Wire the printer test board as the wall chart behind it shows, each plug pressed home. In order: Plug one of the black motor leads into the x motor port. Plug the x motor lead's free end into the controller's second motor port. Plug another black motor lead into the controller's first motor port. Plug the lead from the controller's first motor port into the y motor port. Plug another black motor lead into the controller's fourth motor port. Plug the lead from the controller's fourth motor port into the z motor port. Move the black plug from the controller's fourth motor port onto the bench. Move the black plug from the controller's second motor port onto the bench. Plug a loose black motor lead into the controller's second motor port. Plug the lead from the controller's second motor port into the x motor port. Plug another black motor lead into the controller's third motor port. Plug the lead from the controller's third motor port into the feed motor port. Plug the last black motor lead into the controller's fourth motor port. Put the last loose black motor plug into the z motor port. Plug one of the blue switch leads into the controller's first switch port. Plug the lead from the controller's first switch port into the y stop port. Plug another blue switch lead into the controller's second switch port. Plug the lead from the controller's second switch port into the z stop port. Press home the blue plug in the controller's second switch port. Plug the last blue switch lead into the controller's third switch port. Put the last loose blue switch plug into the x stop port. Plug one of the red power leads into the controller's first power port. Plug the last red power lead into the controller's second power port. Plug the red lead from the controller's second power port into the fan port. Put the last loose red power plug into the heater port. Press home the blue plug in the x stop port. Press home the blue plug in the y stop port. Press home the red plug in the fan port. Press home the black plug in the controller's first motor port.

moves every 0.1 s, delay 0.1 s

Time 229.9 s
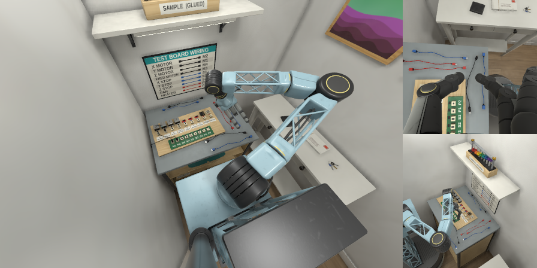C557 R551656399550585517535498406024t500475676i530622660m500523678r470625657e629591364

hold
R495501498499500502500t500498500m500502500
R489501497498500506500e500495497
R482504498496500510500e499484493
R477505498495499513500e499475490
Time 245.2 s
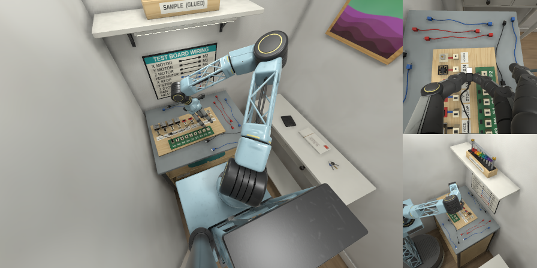C557 R507683417550585518532502405008t500482675i530594676m500514678r470595676e572567391

R524501511
R522500510500500499500
R519500508501500498500
R512500505e508499496
R509499503
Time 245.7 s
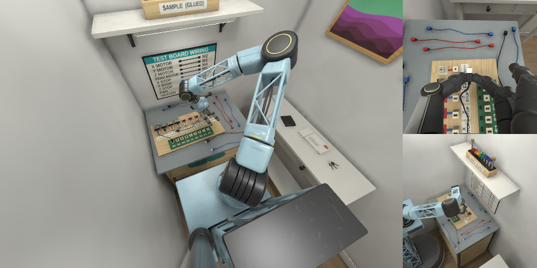C557 R517684422552583519532501405008t500482675i530594676m500514678r470595676e577567388

R506500502
hold
R499500500
hold
hold
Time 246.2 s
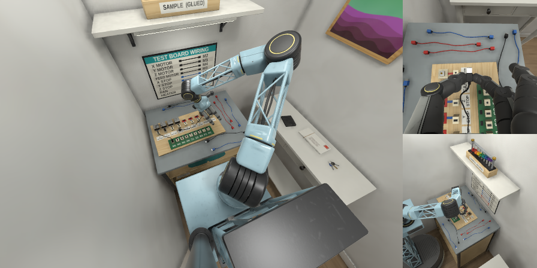C557 R519684423553583519532502405008t500482675i530594676m500514678r470595676e580566388

hold
R496495498
R492488497499500501500
R486480495499500502500e498490496
R483474493499500503500
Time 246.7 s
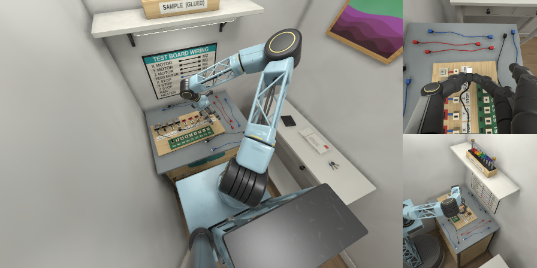C557 R516679422551584519532502405008t500482675i530594676m500514678r470595676e579564387

R482471491499500503500e498486493
R483470491499500503500
R484471491498500503500
R485471491498500503500e499486491
R485470490499500503500
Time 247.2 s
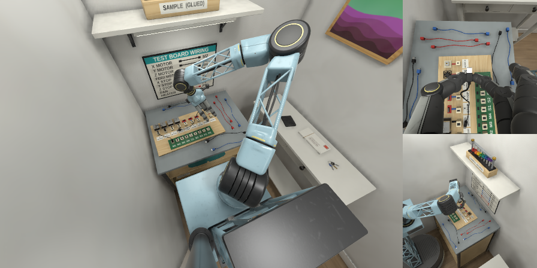C557 R508666417547586517532501405008t500482675i530594676m500514678r470595676e578557383

R485469489499500503500e499487491
R486468489
R487469489498500502500
R487469488498500502500e500487489
R487470486499501503500
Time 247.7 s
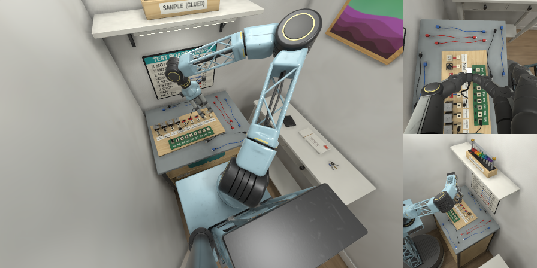C557 R500648411543589516533501405008t500482675i530594676m500514678r470595676e577548376

R489474487499501503500
R491477487499500502500
R497482483e504491491
R503486477
R509490471
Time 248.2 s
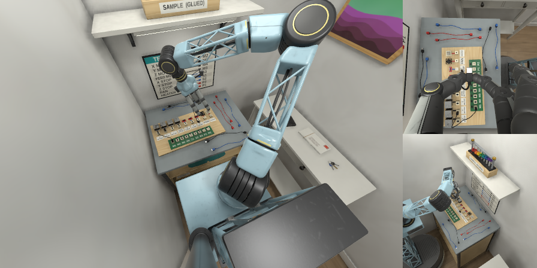C557 R497637402540591515533501405008t500482675i530594676m500514678r470595676e579542370

R512493466e512489483
R514495464
R515496464
R514500466
R512504469499501499500e508495490
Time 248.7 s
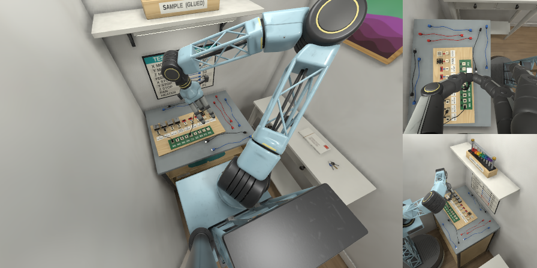C557 R504635384540590515533502405008t500482675i530594676m500514678r470595676e585536361

R512509472500501498500
R513512472500500498500
R512511474
R511509480499500499500
R509508487
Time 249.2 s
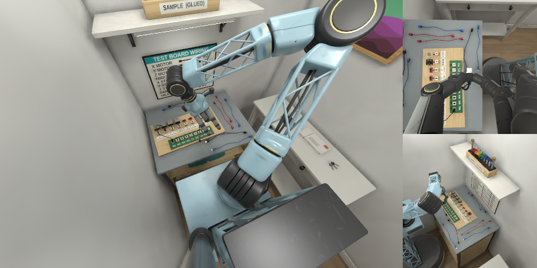C557 R509639372542589516533502406008t500482675i530594676m500514678r470595676e587534357

R505506490
hold
R500500498
hold
hold
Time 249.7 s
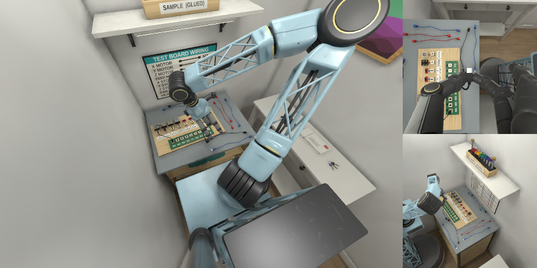C557 R511641368542589515532501405008t500482675i530594676m500514678r470595676e588534356

hold
hold
hold
hold
hold
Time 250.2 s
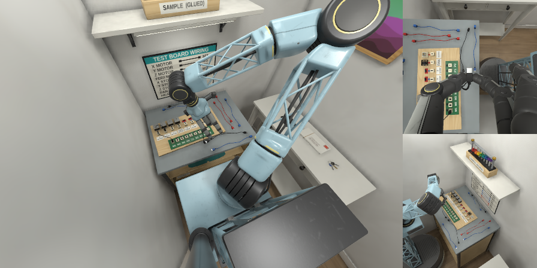C557 R511641368542589515532501405008t500482675i530594676m500514678r470595676e588534356

hold
hold
hold
hold
hold
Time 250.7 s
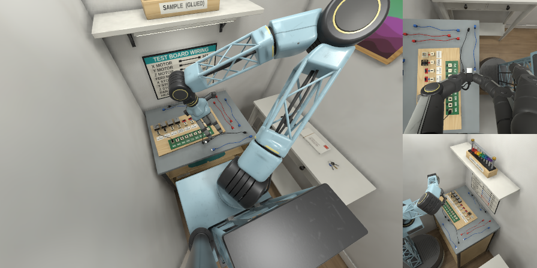C557 R511641368542589515532501405008t500482675i530594676m500514678r470595676e588534356

hold
hold
hold
hold
hold
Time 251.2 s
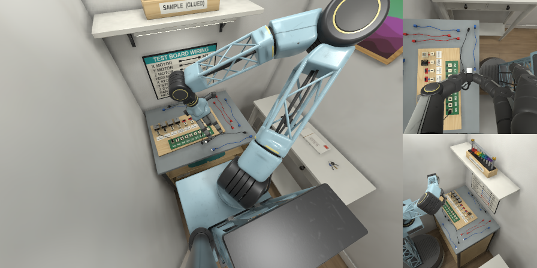C557 R511641368542589515532501405008t500482675i530594676m500514678r470595676e588534356

hold
hold
hold
hold
hold
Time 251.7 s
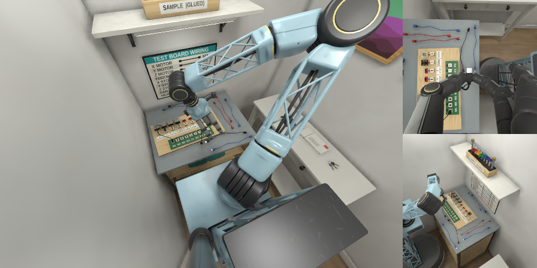C557 R511641368542589515532501405008t500482675i530594676m500514678r470595676e588534356

hold
hold
hold
hold
hold
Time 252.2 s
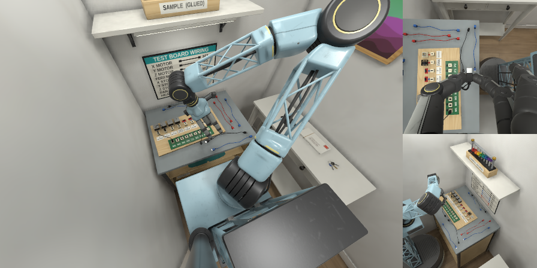C557 R511641368542589515532501405008t500482675i530594676m500514678r470595676e588534356

hold
hold
hold
hold
hold
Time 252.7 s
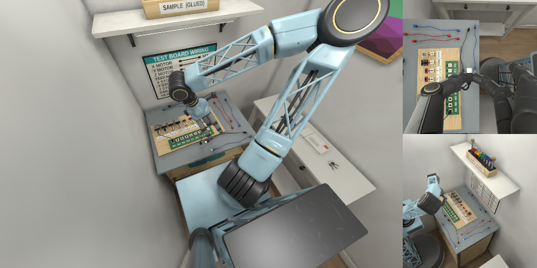C557 R511641368542589515532501405008t500482675i530594676m500514678r470595676e588534356

hold
hold
hold
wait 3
R496504494499501499500e491501507
R492509488498501497500
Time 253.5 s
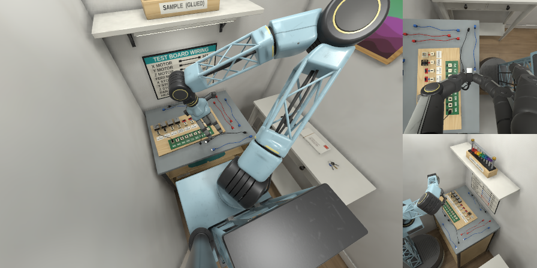C557 R511641368542589515532501405008t500482675i530594676m500514678r470595676e587534357

R489514483496502496500
R491517481495503495500
R497520487495502496500
R503522496496502497500
R512523503497502497500
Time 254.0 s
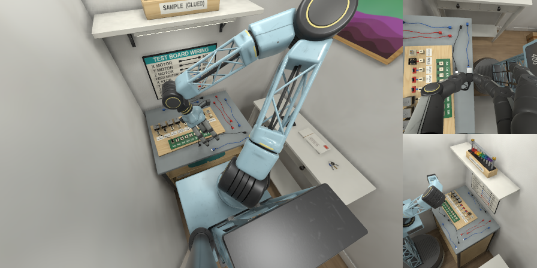C557 R508650361549587508529492405008t500482675i530594676m500514678r470595676e575535365

R518524507
R520524510500500498500e509514510
R520522510
R521521510501500499500
R522520509
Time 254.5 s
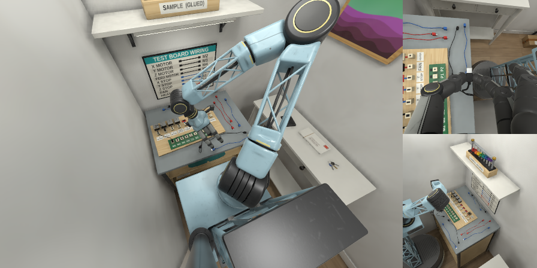C557 R516661364553585505527489404008t500482675i530594676m500514678r470595676e577540370

R523520510
R523520511501500500500e516511502
R523520510502500499500
R523519509502499499500e515511501
R522518509
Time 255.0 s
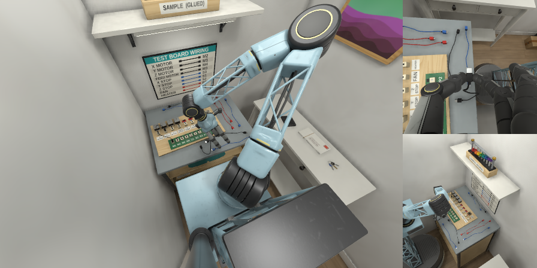C557 R529673370554584507526491404008t500482675i530594676m500514678r470595676e586547371

R522516510501499500500
R522516510
R522517510502499500500e516511500
R522519511
R522519511
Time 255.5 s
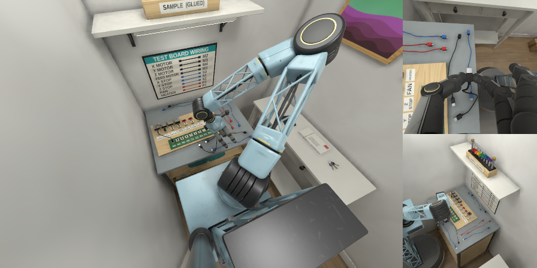C557 R541682376554584509528492404008t500482675i530594676m500514678r470595676e595552371

R521519510501500500500e516513498
R521519509502499501500
R521521510502498502500
R521520511501499502500e521513494
R520521510501499503500
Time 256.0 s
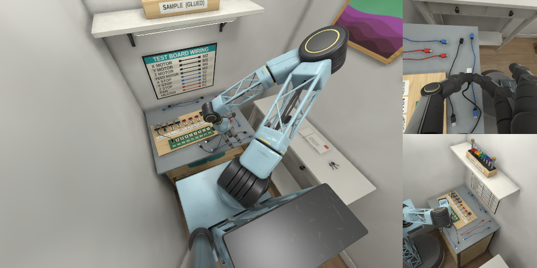C557 R551691380553584510529494404008t500482675i530594676m500514678r470595676e602557369

R521523509501499503500
R520523508502498503500e520516495
R518523508
R517524507501499502500e518518497
R515524507501499502500
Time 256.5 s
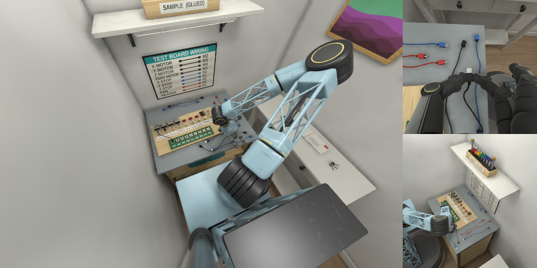C557 R561703386549586513531496405008t500482675i530594676m500514678r470595676e612566367

R512522505
R508519503e508517503
R504515502
R502511501
hold
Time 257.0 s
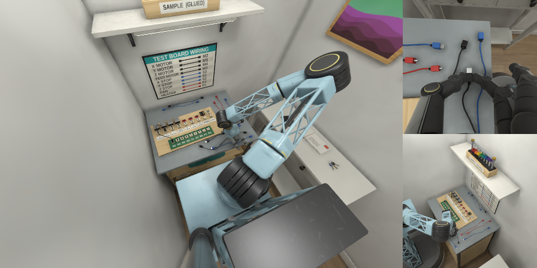C557 R567714388547587514532498405008t500482675i530594676m500514678r470595676e618574367

R500502500
hold
hold
hold
hold
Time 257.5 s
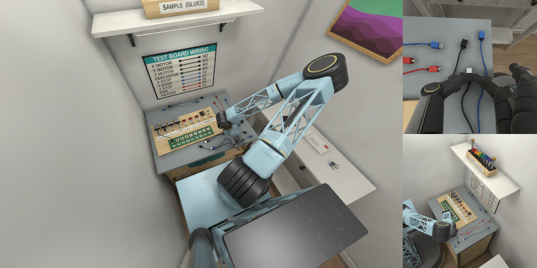C557 R567716388547587514532498405008t500482675i530594676m500514678r470595676e617575368

hold
hold
hold
R500503500499500503500
R501506501498500506500
